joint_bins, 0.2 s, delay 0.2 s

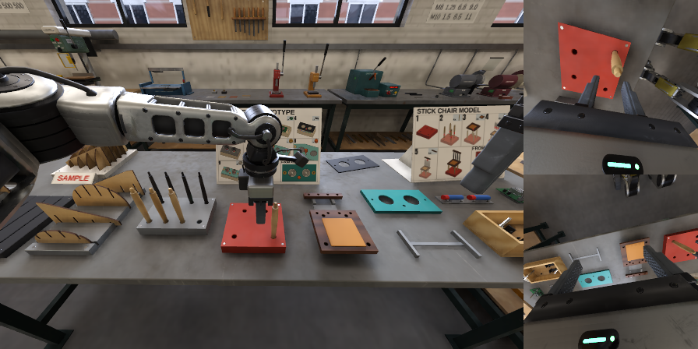R joints 5 123 24 117 133 -98 36, 291 -313 1160, 0 0 -100, 0 100 0, 110. L joints 105 14 -103 93 -76 81 -14, 423 2 971, 1 0 -100, -100 0 -1, 40. Torso joints 394. Base. Head 0 35. Camera 128 0 1284, 82 0 -57, 0 -100 0

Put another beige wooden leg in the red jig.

128 128 128 128 128 128 128 255 127 149 127 128 126 132 108 94 128 128 128 128 128 128
